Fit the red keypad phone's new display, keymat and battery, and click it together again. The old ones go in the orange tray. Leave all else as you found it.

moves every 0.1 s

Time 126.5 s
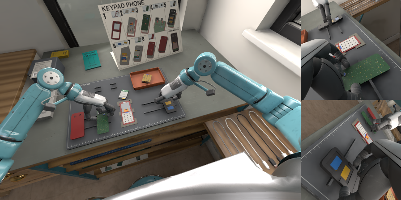C555 R519617329495599515404500471031t515515608i516579609m506543574e600582291 L451619308509594467404500472023t516480607i517427608m506456570e401586254

Lt500497499i500504499m500500497
Li500503499m500500497
hold
hold
Lt500498499
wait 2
Rt501505498i501495498
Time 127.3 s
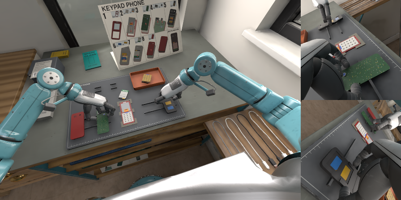C555 R519617329495599515404500471031t516515608i516579609m506543574e600582291 L451619308509594467404500472023t516480607i516427608m506456567e401586254

hold
hold
hold
Rt500504499i500495499m500500498
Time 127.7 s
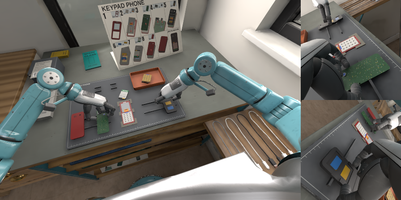C555 R519617329495599515404500471026t516518607i517576608m506543574e600582291 L451619308509594467404500472023t516480607i516427608m506456567e401586254

Rt500505499m500500497
Ri501494498m500500497
Rt500506499i501493498m500500497
Ri501492498m500500497
Rt500507499m500500497
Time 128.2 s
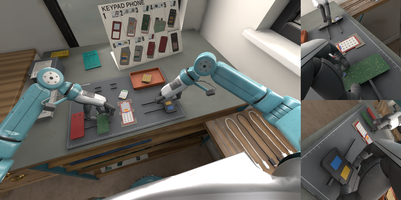C555 R519617329495599515404500471026t516518607i516576608m506543570e600582291 L451619308509594467404500472023t516480607i516427608m506456567e401586254

Rt500508498i501491497m500500497
hold
Rt500510497i501490497m500500497
hold
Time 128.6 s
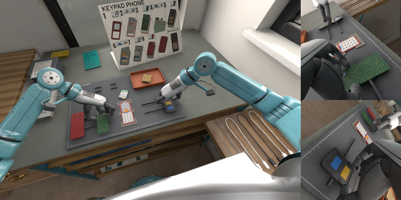C555 R519617329495599515404500471026t516518607i516576608m506544566e600582291 L451619308509594467404500472023t516480607i516427608m506456567e401586254

Rt501511497i502489496m500501498
hold
Rt500511497m500501498
L500500500
L500497500
L501492500
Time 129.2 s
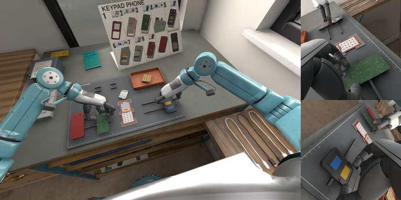C555 R519617329495599515404500471027t516519607i516576608m506545563e600582291 L451618308509594467404500472023t516480607i516427608m506456567e401586254

L506486503
L513483507
L527487513
L539494519500499500500
